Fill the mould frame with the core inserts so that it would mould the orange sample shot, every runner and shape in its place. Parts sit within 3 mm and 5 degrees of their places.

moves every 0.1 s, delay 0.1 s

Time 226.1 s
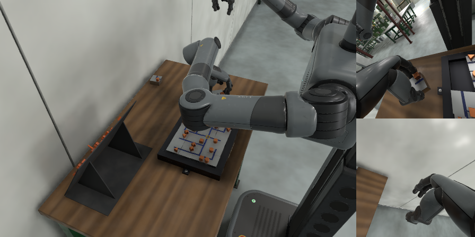C545 R551635566499600501429499571052t517513624i527581625m506581624r487540566e639642531 L540684468499600502400499496041t517482623i526424625m506425624r486457556e511624382

L505502445498535500500e496500482
L505503456498528500500e497498485
L505505468498520500500
L504506482498512500500
L502507492
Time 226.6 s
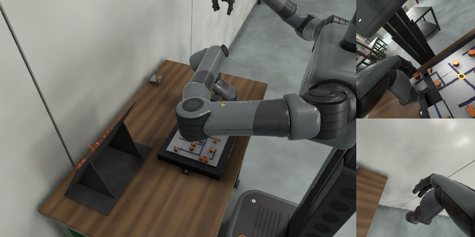C545 R551635566499600501429499571052t517513624i527581625m506581624r487540566e639642531 L542687448499600502408499540041t517482623i526424625m506425624r486457556e510624375

L501505497499501500500
hold
hold
hold
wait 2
L500500500
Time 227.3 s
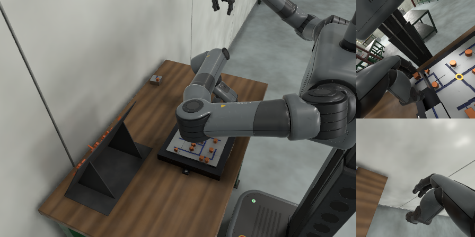C545 R551635566499600501429499571052t517513624i527581625m506581624r487540566e639642531 L542688447499600501409499541041t517482623i526424625m506425624r486457556e510625375

L499502500
L500504500499501499500
L500505500
L501505500500500500500
L501504500
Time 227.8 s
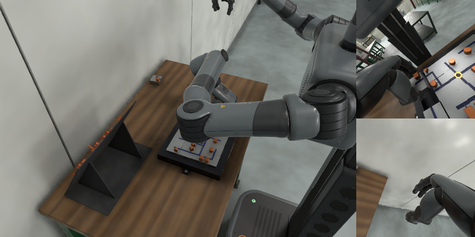C545 R551635566499600501429499571052t517513624i527581625m506581624r487540566e639642531 L542691448500600500409500542041t517482623i526424625m506425624r486457556e510626376

L501504499
L500504499
L500505499
L500505499
L499504499
